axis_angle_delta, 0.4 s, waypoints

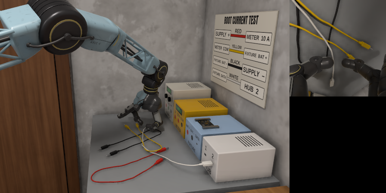R 931 254 818, 0 27 -96, -40 88 25, 17, tips 0 -21 158, 30 118 163, 0 19 160, -30 124 157. Camera 390 -631 1261, 50 82 -28, 85 -52 0

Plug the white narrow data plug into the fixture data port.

position: 2.1 0.8 2.1; rotation: -0.41 -0.52 -0.75 5.5; gripper: 1.6; thumb: 0.0 0.0 0.0; index: 0.0 0.4 -0.4; middle: 0.0 0.0 0.0; ring: 0.0 0.0 0.0
